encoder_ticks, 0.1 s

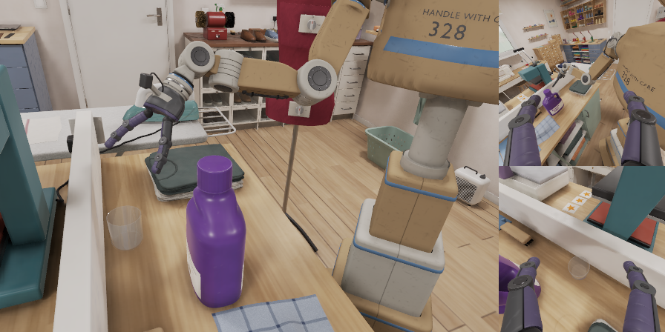R joints 39 2 60 82 -11 -70 51, 536 -581 196, 73 -18 -66, -24 -97 0, 126, tips 0 -75 146, 0 74 146. L joints 73 48 -22 118 -68 42 171, 300 113 564, -11 -95 -29, -98 16 -14, 126, tips 0 75 146, 0 -74 147. Torso joints 688. Camera 991 -158 519, -81 -31 -50, -39 92 6
2494,2074,2732,2984,1921,1249,2632,126,0,-75,146,0,74,146,2875,2594,1797,3387,1275,2520,3998,126,0,75,146,0,-74,147,688

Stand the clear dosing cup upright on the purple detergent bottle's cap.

2489,2072,2737,2969,1917,1264,2628,126,0,-76,146,0,74,146,2875,2593,1797,3387,1275,2521,3997,126,0,75,146,0,-74,147,688
